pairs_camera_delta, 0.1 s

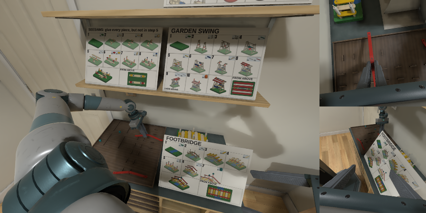R 273 248 334, -53 30 79, 66 -44 61, 113. L -104 203 825, 32 80 50, -21 57 -79, 11. Base. Head 42 36. Camera 742, 0 -81 -59

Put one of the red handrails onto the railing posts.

R: position x=+0 y=+0 z=+0 | L: position x=+54 y=-34 z=+27 rotation rx=+0.3 ry=+0.2 rz=+0.2 grip=-3 | base forward=+0 left=+0 turn_left=+0.0
